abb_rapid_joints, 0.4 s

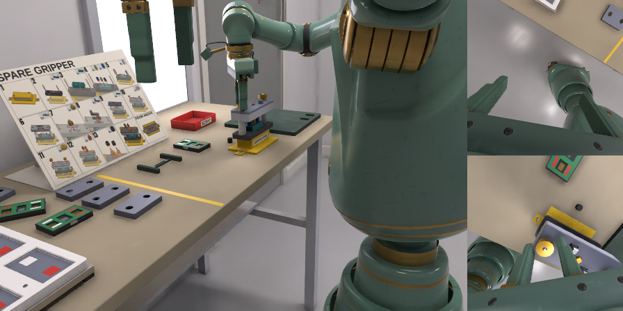R joints 67 56 -55 127 -151 135 167, 400 -251 125, 0 0 -100, 44 -90 0, 34. L joints 16 131 11 125 162 -96 62, 338 334 323, 0 0 -100, 0 -100 0, 110. Torso joints 284. Base. Camera 118 826 400, 26 -90 -35, -96 -26 -4
T_ROB_R: MoveAbsJ [66.7,56.1,-54.7,126.9,-150.5,134.9,167.1], vmax, fine, tool0;
T_ROB_R: g_MoveTo 34.3;
T_ROB_L: MoveAbsJ [16.0,131.3,10.8,125.4,162.5,-95.6,61.9], vmax, fine, tool0;
T_ROB_L: g_MoveTo 110.0;
Set_torso [283.8];
Set_base [0.0,0.0,0.0];

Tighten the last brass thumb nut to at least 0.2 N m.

T_ROB_R: MoveAbsJ [74.3,58.4,-63.8,127.1,-143.0,126.7,126.1], vmax, fine, tool0;
Set_base [0.0,0.1,0.0];
